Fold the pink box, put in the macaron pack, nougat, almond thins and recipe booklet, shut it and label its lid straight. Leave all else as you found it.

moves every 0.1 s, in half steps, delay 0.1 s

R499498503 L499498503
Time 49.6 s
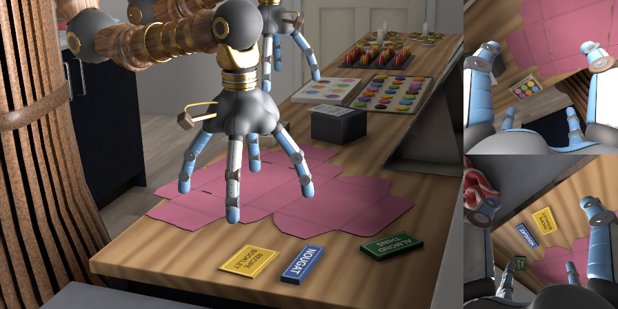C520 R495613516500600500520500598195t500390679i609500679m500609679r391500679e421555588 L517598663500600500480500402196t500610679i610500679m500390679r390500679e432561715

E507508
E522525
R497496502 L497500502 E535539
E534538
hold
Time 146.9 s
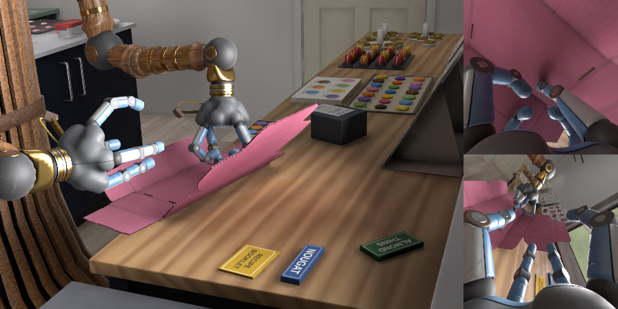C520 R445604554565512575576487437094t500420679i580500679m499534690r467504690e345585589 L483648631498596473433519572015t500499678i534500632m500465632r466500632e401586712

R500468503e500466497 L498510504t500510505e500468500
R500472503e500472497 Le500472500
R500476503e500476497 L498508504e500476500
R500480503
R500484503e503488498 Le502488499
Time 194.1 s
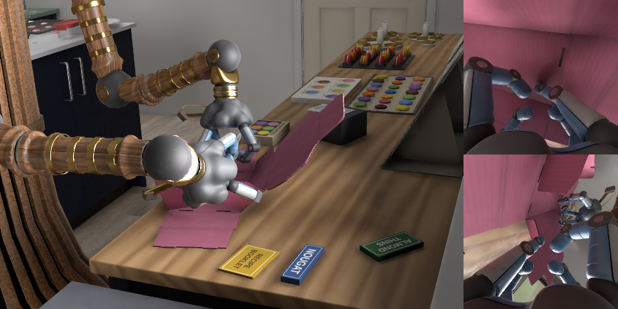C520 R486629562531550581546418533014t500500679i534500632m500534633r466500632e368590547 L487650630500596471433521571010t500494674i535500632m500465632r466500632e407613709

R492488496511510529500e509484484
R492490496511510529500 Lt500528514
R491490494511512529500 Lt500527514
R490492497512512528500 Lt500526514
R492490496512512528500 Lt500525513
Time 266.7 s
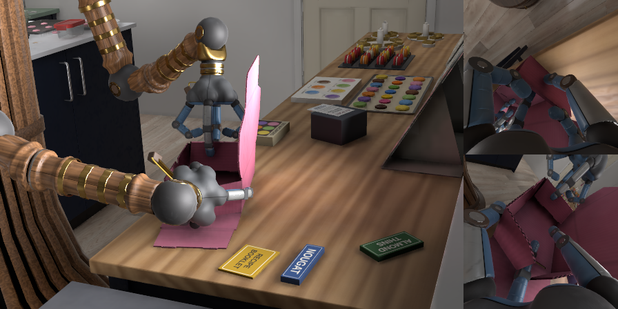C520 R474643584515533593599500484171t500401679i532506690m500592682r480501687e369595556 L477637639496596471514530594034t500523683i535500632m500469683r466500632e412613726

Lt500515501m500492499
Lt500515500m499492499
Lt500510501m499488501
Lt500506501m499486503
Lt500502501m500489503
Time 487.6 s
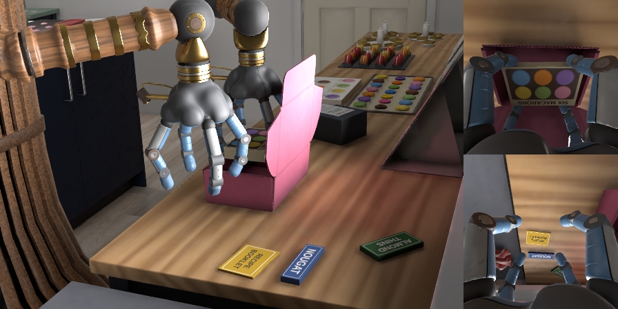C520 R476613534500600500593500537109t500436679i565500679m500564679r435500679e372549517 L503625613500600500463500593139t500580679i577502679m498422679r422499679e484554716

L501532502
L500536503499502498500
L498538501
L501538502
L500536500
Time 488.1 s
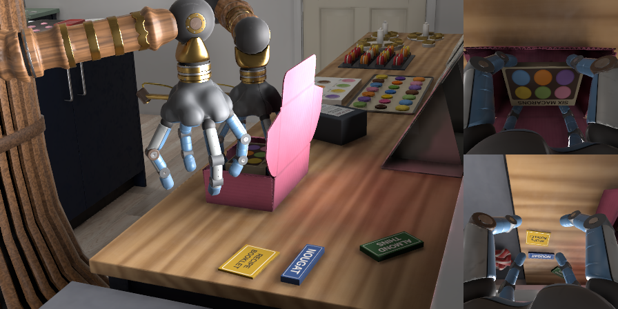C520 R476613534500600500593500537109t500436679i565500679m500564679r435500679e372549517 L503635613500600500464500593139t500580679i577502679m498422679r422499679e482557715

L500534503
L500530503e494506492
L498522504
L498512504
hold
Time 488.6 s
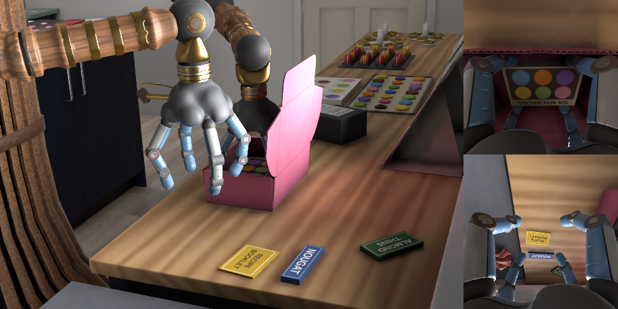C520 R476613534500600500593500537109t500436679i565500679m500564679r435500679e372549517 L503644613500600500464500593139t500580679i577502679m498422679r422499679e480560714

hold
hold
L498500504
L497504502
L497506502
L500506503
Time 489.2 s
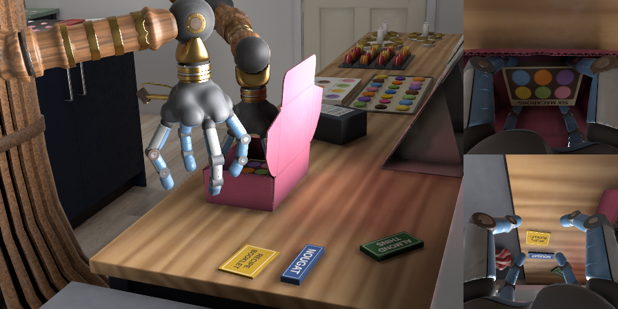C520 R476613534500600500593500537109t500436679i565500679m500564679r435500679e372549517 L503645613500600500464500593139t500580679i577502679m498422679r422499679e479561714

L501506504
L500506503
L500506503
L498498504
hold
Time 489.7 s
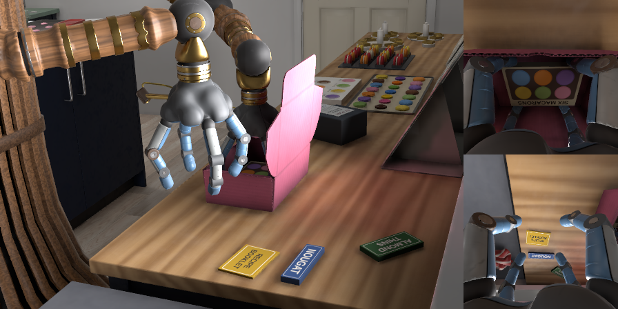C520 R476613534500600500593500537109t500436679i565500679m500564679r435500679e372549517 L503646613500600500464500593139t500580679i577502679m498422679r422499679e479562714

L500498503
hold
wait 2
L500498503500500500500t500494500i490496500m504509500r508504500
Lt500499500i499499500m501501500r501501500
Lt500501500i501500500m500499500r499500500
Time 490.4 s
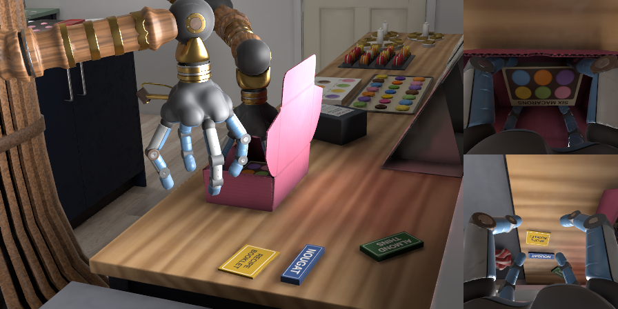C520 R476613534500600500593500537109t500436679i565500679m500564679r435500679e372549517 L503646613500600500464500593139t500580679i577502679m498422679r422499679e479562714

Lt500502500i502499500m501498500r498501500
Lt500502500i502499500m501498500r498501500
Lt500503500i503499500m501497500r497501500
Lt500505500i509498500m502494500r494502500
Li510497500m502494500r493502500
Lt500502500i510497499m502497500r496501500
Lt500499500
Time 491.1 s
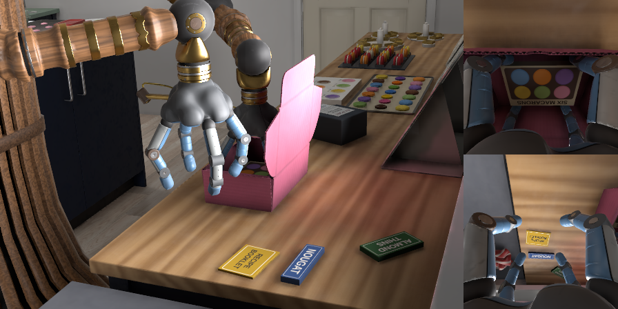C520 R476613534500600500593500537109t500436679i565500679m500564679r435500679e372549517 L503646613500600500464500593153t500587679i585500680m499414679r414500679e479562714

Li504499499
hold
L498492501
L498480501i501501499
L497464500500502500500t500500499i500501499
L498448501i497501500
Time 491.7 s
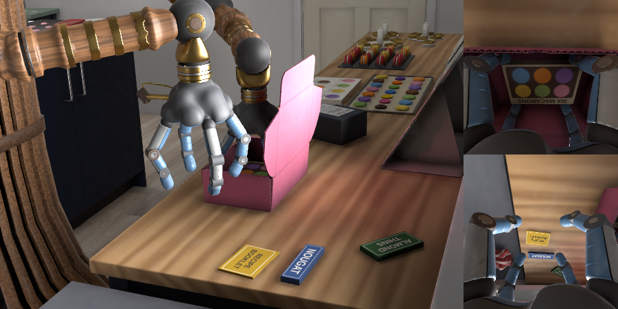C520 R476613534500600500593500537109t500436679i565500679m500564679r435500679e372549517 L503644613500600500464500593152t500586679i589499678m500414679r414500679e479561714

L498436504
L496426505e518468502
L497424507
L495434511t500500501
L494446523
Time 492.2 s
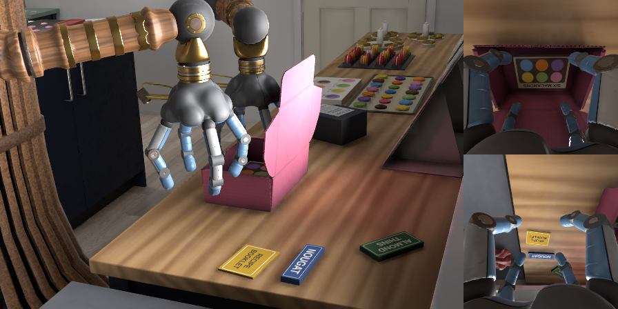C520 R476613534500600500593500537109t500436679i565500679m500564679r435500679e372549517 L503627613500600500465500594152t500586678i587499678m500414679r414500679e483555716

L495456545501498502500
L493462566e505490555
L489466578500498500500
L487470582
L484476582501498502500
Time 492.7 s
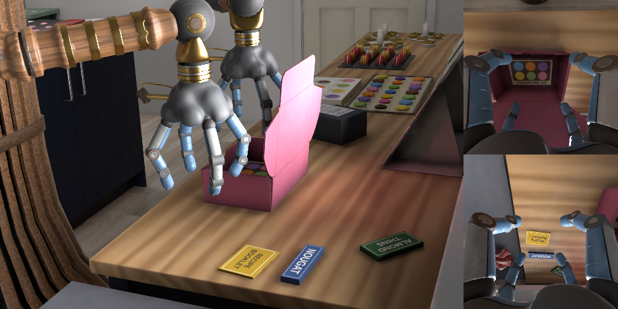C520 R476613534500600500593500537109t500436679i565500679m500564679r435500679e372549517 L501614627501600499464501593152t500586679i587499678m500414679r414500679e485552730

L486480578e493498566
L489482576
L491482575
L493482573e494474565
L494484575e499456569
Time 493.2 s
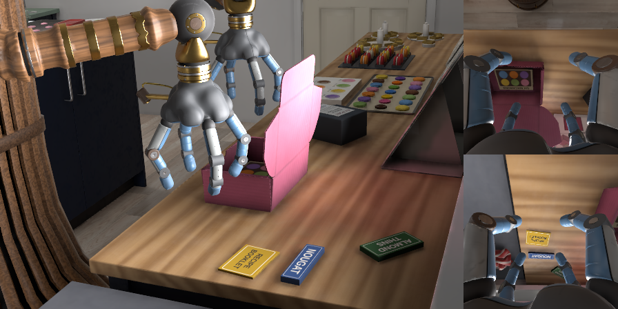C520 R476613534500600500593500537109t500436679i565500679m500564679r435500679e372549517 L498608648501600499463501593152t500586679i587499678m500414679r414500679e481553750

L491484577
L489486576e480488565
L491486575
L493488573
L493490573
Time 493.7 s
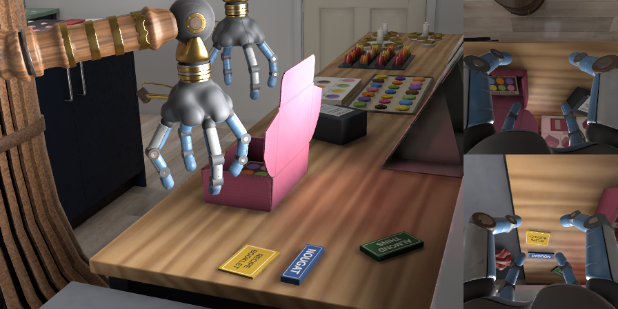C520 R476613534500600500593500537109t500436679i565500679m500564679r435500679e372549517 L496604668500600499463501593152t500586679i587499678m500414679r414500679e476546771

L491490575
L488492574e465490558
L489494571
L492494572
L494496565
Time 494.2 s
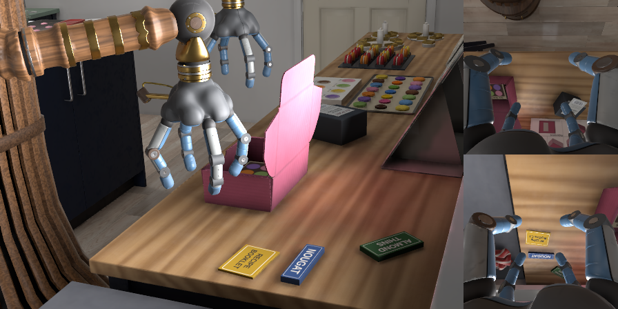C520 R476613534500600500593500537109t500436679i565500679m500564679r435500679e372549517 L494602689500600499463501593152t500586679i587499678m500414679r414500679e466545789

L496498549
L496500529
L499500513
L500500503
hold
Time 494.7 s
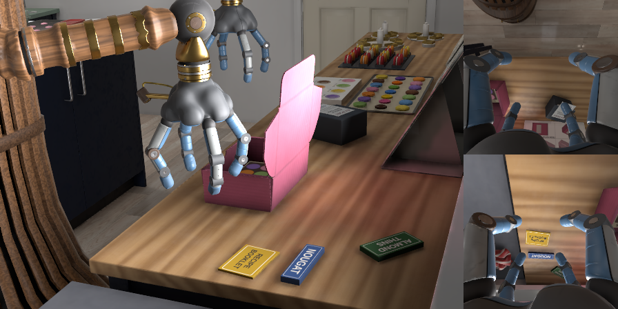C520 R476613534500600500593500537109t500436679i565500679m500564679r435500679e373549517 L493602700500600499463500593152t500586679i587500678m500414679r414500679e458544798

hold
hold
hold
L496498498
hold
hold
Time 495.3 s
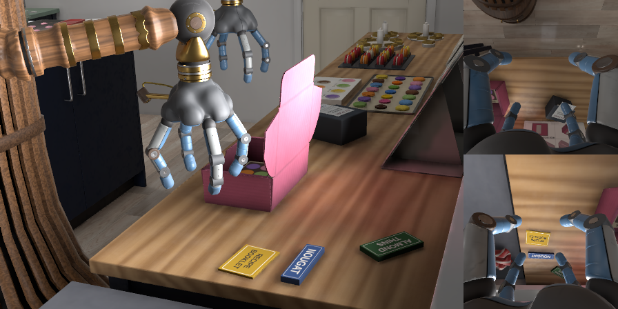C520 R476613534500600500593500537109t500436679i565500679m500564679r435500679e372549517 L493602700500600500463500593152t500586679i587499678m500414679r414500679e458544798

hold
B502500500
B507500500
B515500500
B523500500
B530500500
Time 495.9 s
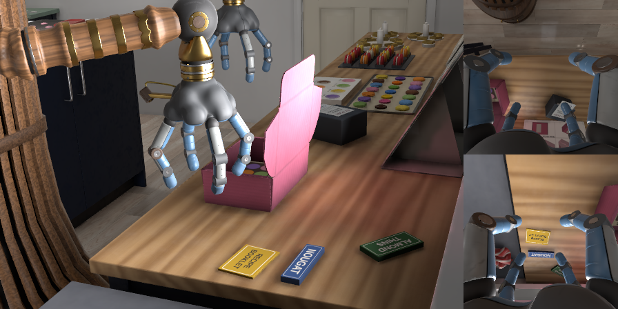C520 R478612533500600500593500537109t500436679i565500679m500564679r435500679e376549516 L495602699500600500463500593152t500586679i587500678m500414679r414500679e461544796

B536500500
B540500500
B542500499
B543500499
B542500500
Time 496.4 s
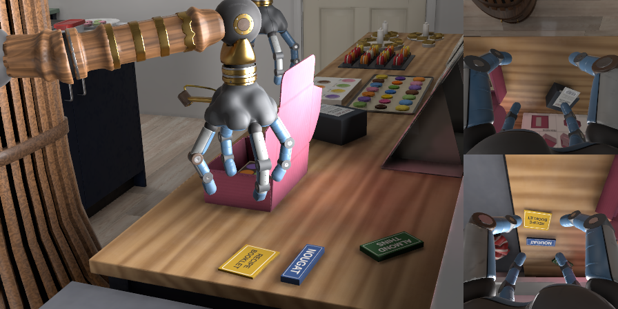C520 R497613525500600500593500537109t500436679i565500679m500564679r435500679e394549508 L515602691500600500463500593152t500586679i587500678m500414679r414500679e480544788

B539500500
B535500500
B529500500
B522500500
B514500500
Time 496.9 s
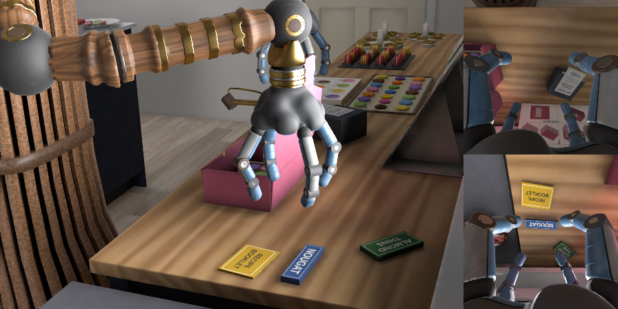C520 R516613517500600500593500537109t500436679i565500679m500564679r435500679e413549500 L534602682500600500463500593152t500586679i587500678m500414679r414500679e499544780

B506500500
hold
hold
hold
hold
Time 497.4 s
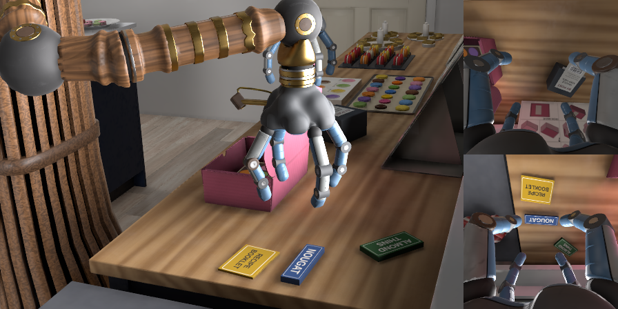C520 R519612515500600500593500537109t500436679i565500679m500564679r435500679e416549498 L536602681500600500463500593152t500586679i587500678m500414679r414500679e502544779

R500512500t500502500i498500500m500498500r502500500
R498522501t500508500i492500500m500492500r508500500
R497532500500502500500t500512500i488500500m500488500r512500500
R499540498t500501500i499500500m500499500r501500500
R499546498500504500500t500504499i493500499m500493499r507500499
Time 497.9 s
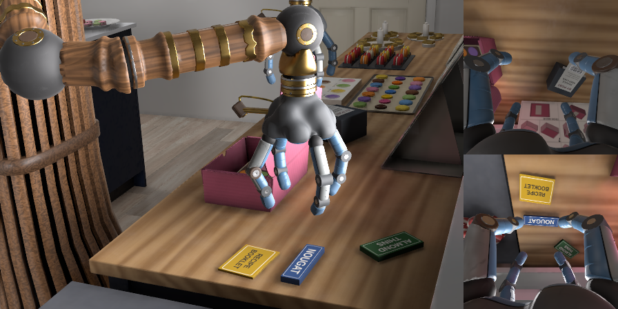C520 R520617515500600500593500536096t500443679i558500679m500558679r442500679e416551499 L537602681500600500463500593152t500586679i587500678m500414679r414500679e502544779

R499550498t500502500i498500500m500498500r502500500
R500552500499502498500t500505500i495500500m500496500r505500500e504520512
R497556502499504498500t500501500i499500500r501500500
R496556501t500505499i491500498m500491498r509500498
R496554498502502499500t500501500i498500500m500499500r502500500
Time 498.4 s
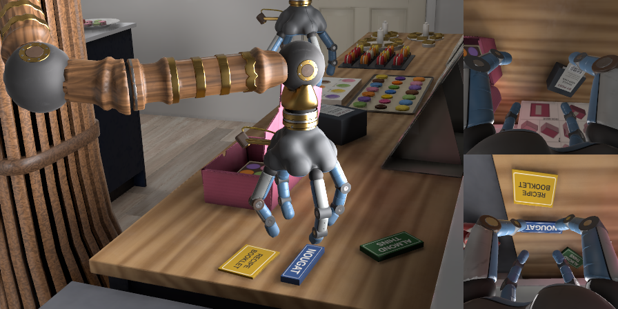C520 R520632515500600500594500533087t500447679i553500679m500553678r447500679e416557503 L537602681500600500463500593152t500586679i587500678m500414679r414500679e502544779

R499550498502502499500t500503499i496500499m500496499r504500499
R500546500t500499501i503500501m500503501r497500501e509514513
R500538503499502498500m500502501
R500526503
R498512501
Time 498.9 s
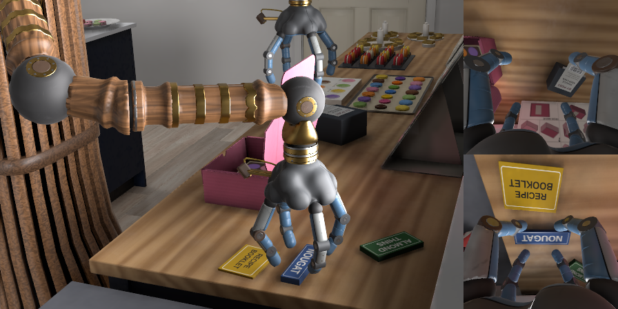C520 R520646515500600501595500532083t500449679i551500678m500551678r449500678e416563506 L537602681500600500463500593152t500586679i587500678m500414679r414500679e502544779

R497502500
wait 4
R497498500
hold
hold
hold
R496500501t500505500i496500500m500495500r504500500
hold
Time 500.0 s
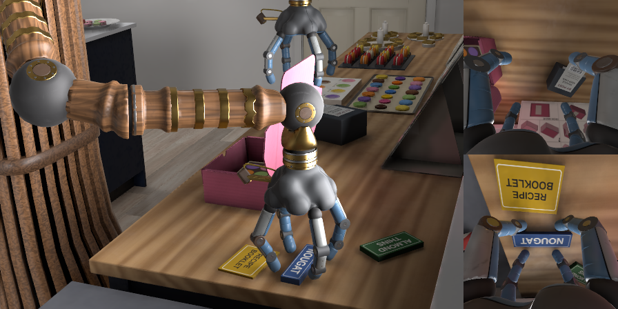C520 R520648515500600500595500531083t500448679i552500679m500552679r448500679e416564507 L537602681500600500463500593152t500586679i587500678m500414679r414500679e502544779

R496502501t500505500i496500500r504500500
R497502502t500505500i496500500m500495500r504500500
Rt500505500i496500500m500495500r504500500
R497500502t500505500i496500500r504500500
Rt500505500i496500500m500495500r504500500
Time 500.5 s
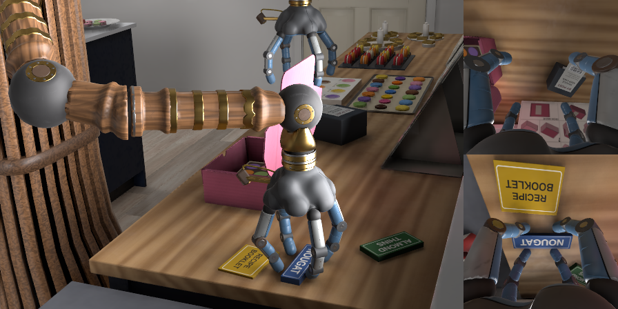C520 R519649515500600500595500531067t500457679i545500679m500544679r455500679e415564507 L537602681500600500463500593152t500586679i587500678m500414679r414500679e502544779

Rt500505500i496500500m500495500r504500500
Rt500505500i496500500m500495500r504500500
Rt500505500i496500500m500495500r504500500
Rt500505500i496500500m500495500r504500500
Rt500501500i496500500m500499500r504500500
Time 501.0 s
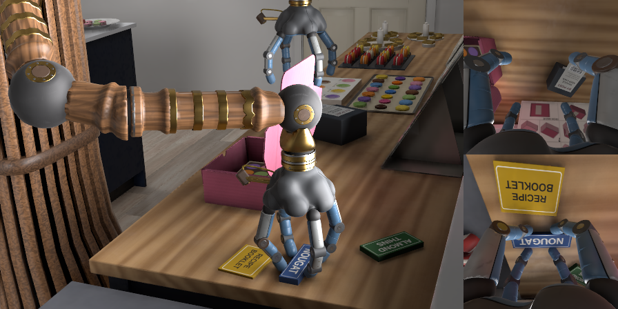C520 R519649515500600500595500531054t500464679i540500679m500538679r460500679e415564507 L537602681500600500463500593152t500586679i587500678m500414679r414500679e502544779

Ri496500500r499500500
Rt500502499i500499500m500498499r501500500
Rt500506498i496500499m500493498r505500498
Rt500509497i492501497m500489496r511500496
Rt500510496i489501495m501486495r513499495
hold
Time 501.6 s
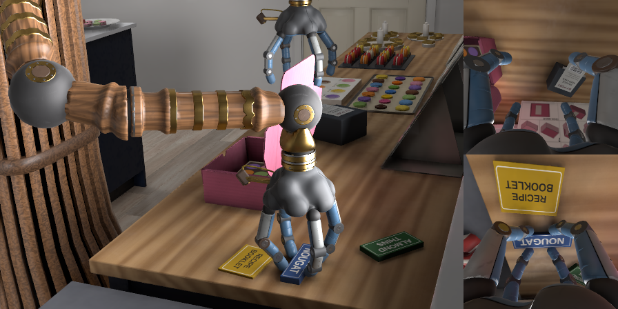C520 R519649515500600500595500531049t500467679i536499678m499535678r462502678e415564507 L537602681500600500463500593152t500586679i587500678m500414679r414500679e502544779

R497494500m502489496r511497496
R498482501i491502497r511496496
R498470501i492503497
R496458501
R494448502500498500500e502476486
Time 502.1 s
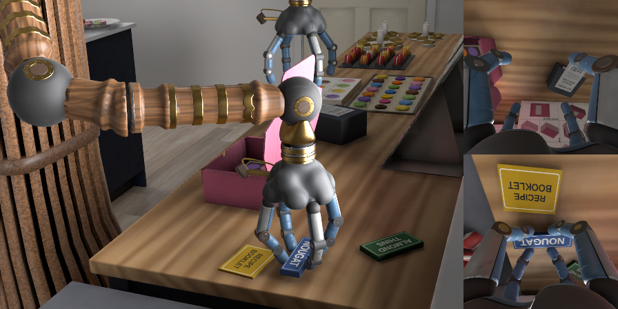C520 R519644516500600500595500532048t500467678i535499678m499535678r463502678e415563506 L537602681500600500463500593152t500586679i587500678m500414679r414500679e502544779

R483446507501490502500
R469450515501484502500
R453454521500480500500i492504497r511495496
R442456526500480500500
R440462530501480502500e463488482
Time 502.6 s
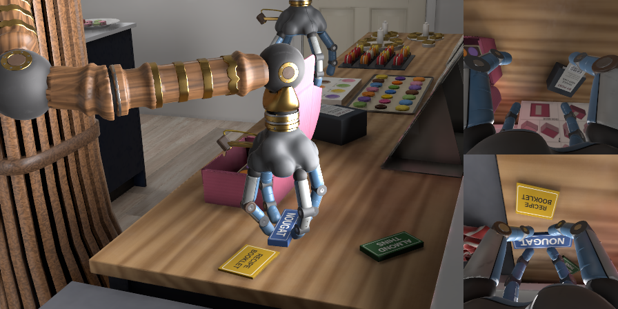C520 R511631519501600500590500543048t500467678i535499678m499535678r463502678e409559501 L537602681500600500463500593152t500586679i587500678m500414679r414500679e502544779

R441470531501478502500
R444476535501476502500i492505497m503489496r511494496 L498498501
R445480536502474503500
R446484538502474503500
R445488541501474502500e471492491
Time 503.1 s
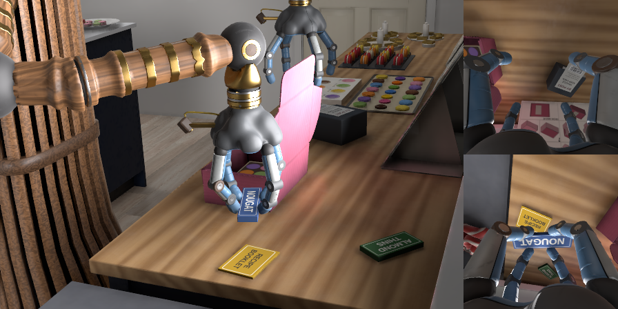C520 R496623529500600500578500563048t500467679i535499677m498535678r463501678e397557497 L537602681500600500463500593152t500586679i587500678m500414679r414500679e502544779

R443488545501472502500
R445488546501472502500
R454488549501474502500m505489496r511493496
R466488549501474502500
R477490548501474502500
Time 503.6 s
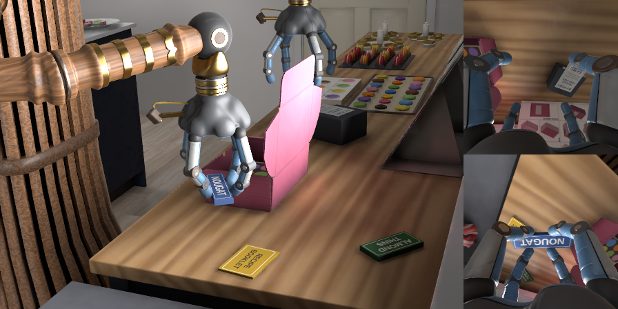C520 R482620541500600500559500581048t500467679i535499677m498535678r463501678e388556495 L537602681500600500463500593152t500586679i587500678m500414679r414500679e502544779

R487494548501474502500
R496496549501472502500
R504498554500472500500
R509500557500474500500
R509500562503474500500
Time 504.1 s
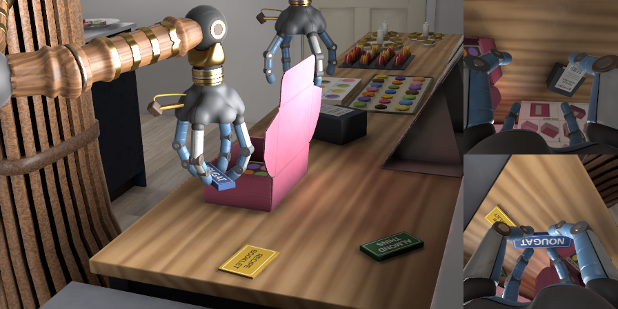C520 R481619555500600500536500593048t500467679i535499677m498534678r463501678e394555495 L537602681500600500463500593152t500586679i587500678m500414679r414500679e502544779

R510498566503474500500i492506497m506490496r511493496e557496511
R512498570502474499500
R513496571502474499500
R512494570500474500500
R512496565500474500500
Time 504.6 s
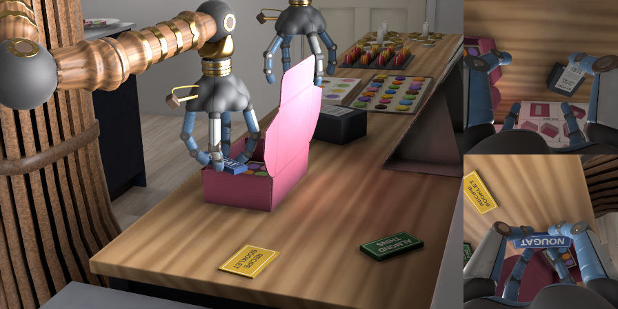C520 R484619574499600501511500599048t500467679i535500678m498535678r463501678e410554499 L537602681500600500463500593152t500586679i587500678m500414679r414500679e502544779

R510498564502474499500
R512500562502480499500
R515500563502484499500
R519500562502486499500
R525500560500488500500
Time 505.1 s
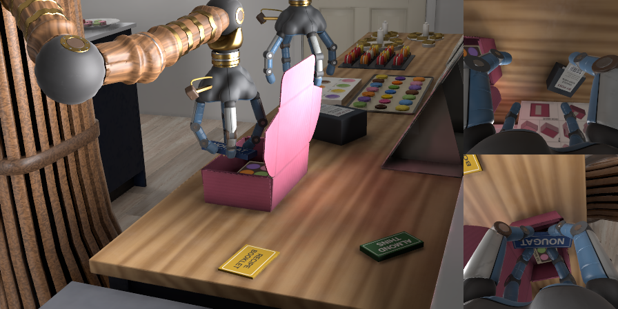C520 R489619593499600501491499600048t500467679i535500678m498535678r463501678e427555507 L537602681500600500463500593152t500586679i587500678m500414679r414500679e502544779

R531502559500486500500
R537502557500486497500
R539500556500488497500e560492541
R538500554502488499500t499508497i493507497m507490496
R537500550502486499500
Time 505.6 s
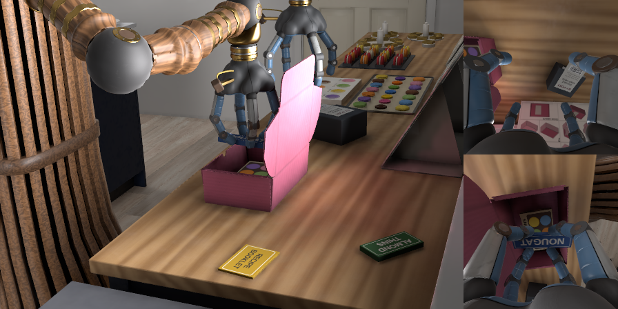C520 R499620609499600500478500598048t500467679i535500678m498535678r463501678e445555518 L537602681500600500463500593152t500586679i587500678m500414679r414500679e502544779

R532506546502486499500
R529520545500488497500
R527534542500488497500
R517544527502492499500
R506548513502496499500
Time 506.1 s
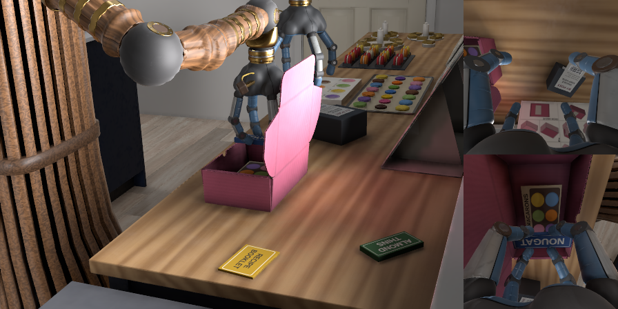C520 R509626622499600500466499594048t500467679i535500678m499535678r463501678e457555530 L537602681500600500463500593152t500586679i587500678m500414679r414500679e502544779

R500542503
R498530501
R499514498500500497500
R497502500
hold
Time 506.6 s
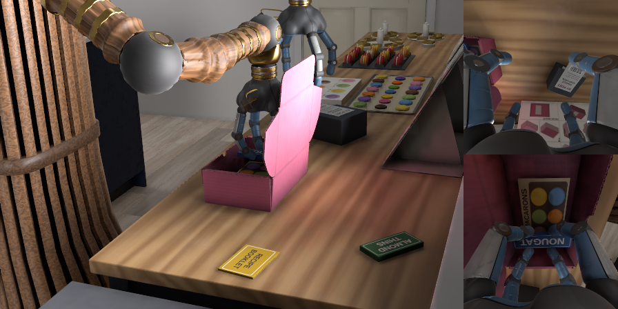C520 R509635623499600500465499594048t500467679i535500678m499535678r463501678e456559533 L537602681500600500463500593152t500586679i587500678m500414679r414500679e502544779

hold
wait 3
R496498498e504492499
hold
hold
hold
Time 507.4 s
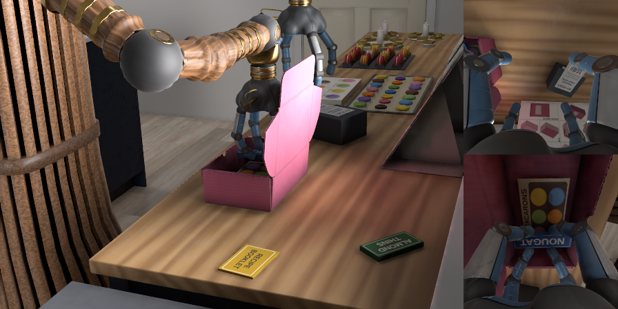C520 R509634623500600500465499594048t500467679i535500678m499535678r463501678e456558533 L537602681500600500463500593152t500586679i587500678m500414679r414500679e502544779

R498500497
R495504496
R493508497
R495510496
R496508498
R496508498
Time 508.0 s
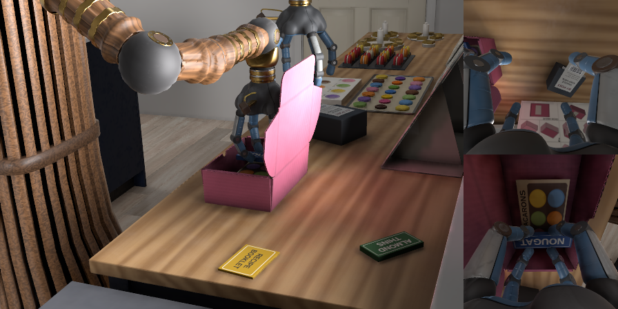C520 R509636622499600501465499594048t500467679i535500678m499535678r463501678e455559532 L537602681500600500463500593152t500586679i587500678m500414679r414500679e502544779

R497510500
R497510500
R497508500
R497508500
R497508500
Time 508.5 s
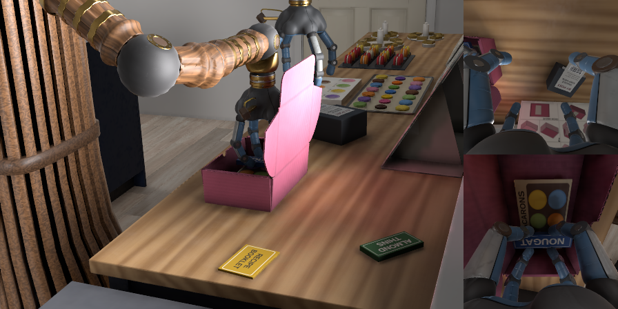C520 R508639622499600500465499594048t500467679i535500678m499535678r463501678e455561533 L537602681500600500463500593152t500586679i587500678m500414679r414500679e502544779

R496508501
R494510499
R496510498
R497498500t499507497m508489496
hold
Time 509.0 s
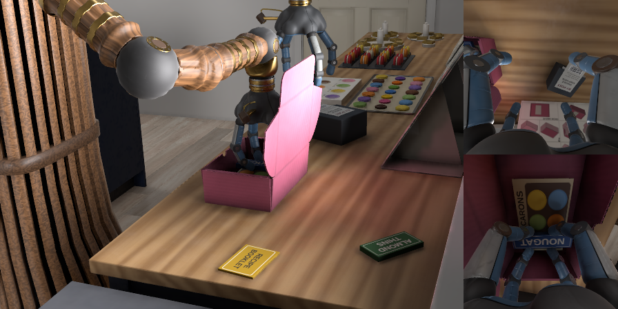C520 R508641622500600500465500594047t500468678i535500678m499535678r463501678e454562533 L537602681500600500463500593152t500586679i587500678m500414679r414500679e502544779

R499498498
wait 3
Rt499505498i495504498m504493497r507496497
Rt500501500i499501500m501499500r501499500
Rt500499500i501500500m500501500r499500500
Rt500498500i502500500m500502500r498499500
Rt500498500i502501500m501502500r498499500
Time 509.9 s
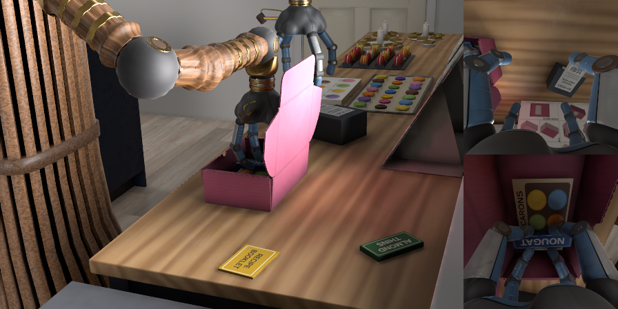C520 R508641622499600501465499594051t500466679i536499678m498536679r461502678e454562533 L537602681500600500463500593152t500586679i587500678m500414679r414500679e502544779

Rt500497500i503501500m501503500r498499500
Rt500491500i508501500m501507500r493498500
Rt500490500i508501501m501506500r492498500
Rt500494500i506500501r495499500
Ri501500501m501502500r499500500
Rr503500500
hold
